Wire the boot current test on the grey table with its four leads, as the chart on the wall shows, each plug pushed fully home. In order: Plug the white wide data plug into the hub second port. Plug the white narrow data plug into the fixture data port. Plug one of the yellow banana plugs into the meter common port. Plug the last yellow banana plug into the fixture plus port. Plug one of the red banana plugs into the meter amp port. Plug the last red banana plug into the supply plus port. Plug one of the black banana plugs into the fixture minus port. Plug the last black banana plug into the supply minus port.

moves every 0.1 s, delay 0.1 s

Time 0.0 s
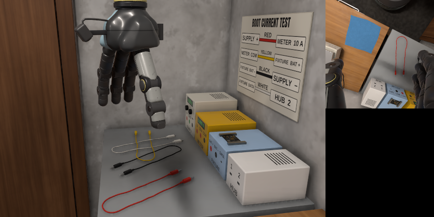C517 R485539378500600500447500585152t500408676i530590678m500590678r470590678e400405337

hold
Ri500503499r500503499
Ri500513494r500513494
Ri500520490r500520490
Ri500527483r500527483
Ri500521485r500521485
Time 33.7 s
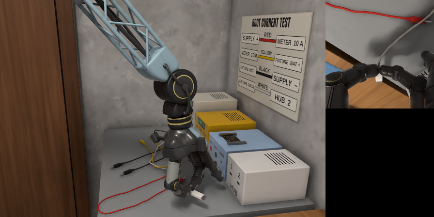C517 R517605407515599495557495582000t500487658i530595676m500509661r470602674e429457380

R508497502499474497500
R511497503499474496500
R514497504499474495500
R516498505499475494500
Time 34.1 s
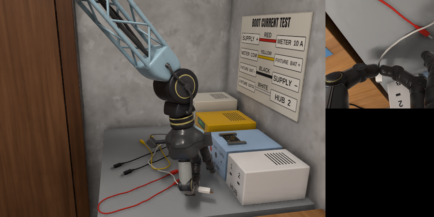C517 R522604408521598501520495598000t500487658i530595676m500509661r470602674e431456373

R518500506500477493500
R520501506500479494500
R519502504500484495500
R515503503501489496500
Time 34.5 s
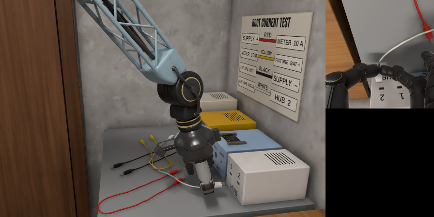C517 R529604410527596507491496600000t500487658i530595676m500509661r470602674e435458368

R508502502501494497500
Rt500507496i500499500m500488493r500506496
Rt500506497m500490494
Rt500504498i500499501m500493496
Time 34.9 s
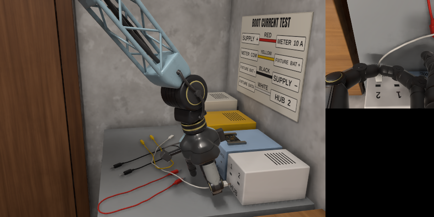C517 R532604411530595509484495599000t500487658i530594676m500509661r470602674e437459366

hold
R500500500
R502500500i500501500
R504501500499500500500
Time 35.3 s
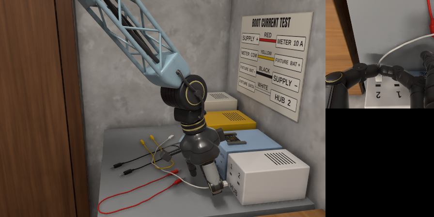C517 R533604411530595509484495599000t500487658i530594677m500509661r470602674e437460366

R506501500498501501500
R506500500
R506500500
R505500500499500500500
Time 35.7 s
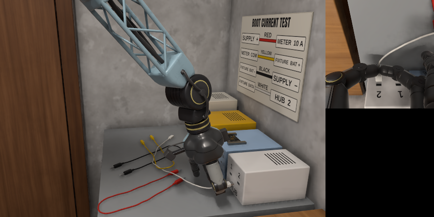C517 R535605411529595507485497599000t500487658i530596677m500509661r470602674e438461367

R505501501
R505501501
R505500500
R504500500
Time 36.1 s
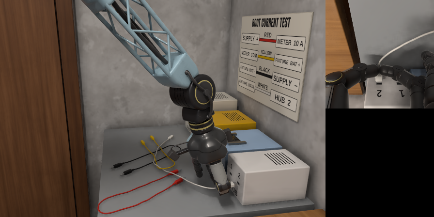C517 R537605411529595507485498599000t500487658i530596677m500509661r470602674e440463367

R503500500
R503500500
R503500501
hold
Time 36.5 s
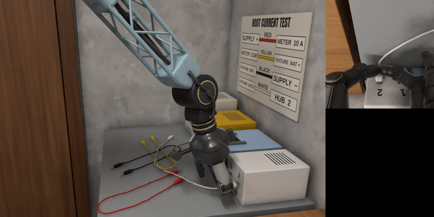C517 R538605411529595507485498599000t500487658i530596677m500509661r470602674e440464367

Ri500501499r500506496
Rt500505497m500492495
Ri500500499m500491495
R501499500500499500500t500508495i500501499m500487492r500506496
R502499500500497499500t500512493m500481488
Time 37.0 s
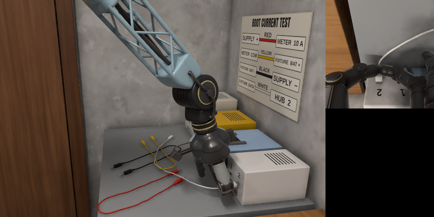C517 R539605411529595507485498599000t500487658i530596676m500509661r470603673e440464367

R503499500500496499500t500513492i500501500m500479486
R504500501500496500500i500499501r500504497
R505500501500496500500t500513491m500479485
R505499502
